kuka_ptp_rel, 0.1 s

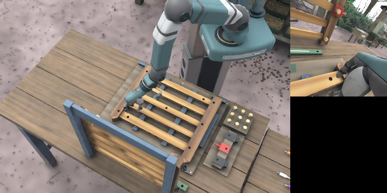R joints 76 54 121 -38 22, 210 -485 72, 25 -9 -96, -6 -100 7, 23, tips 15 20 124, 16 74 125, 7 44 74. Torso joints 797. Base. Camera 953 -572 1397, -52 10 -85, 20 98 0

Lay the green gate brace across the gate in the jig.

PTP_REL {A1 -2.74, A2 0.32, A3 -2.27, A4 2.60, A5 -3.60}
GRIP(16.6)
SET_thumb({thumb_x 0.7, thumb_y 11.2, thumb_z -2.2})
SET_index({index_x 0.9, index_y -13.3, index_z -2.9})
SET_middle({middle_x 0.4, middle_y 0.0, middle_z -1.2})
